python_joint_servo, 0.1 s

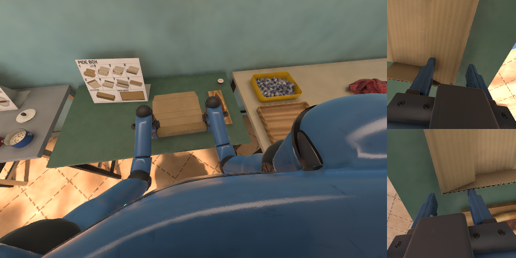R joints 5 7 104 0 -111 -86, 471 -248 56, 0 0 -100, 99 -15 0, 57. L joints -15 18 89 0 -107 -84, 525 95 57, 1 0 -100, -99 15 -1, 58. Torso joints 692. Base. Camera 91 -20 799, 45 -15 -88, -31 -95 0
right.servo_j([0.080, 0.128, 1.807, -0.003, -1.935, -1.496])
right.gripper.move(0.057)
left.servo_j([-0.266, 0.308, 1.561, -0.002, -1.860, -1.459])
left.gripper.move(0.058)
torso.move(0.692)
base.move(0.000, 0.000, 0.000)

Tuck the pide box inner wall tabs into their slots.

right.servo_j([0.079, 0.130, 1.803, -0.003, -1.935, -1.497])
left.servo_j([-0.263, 0.302, 1.538, 0.000, -1.842, -1.462])
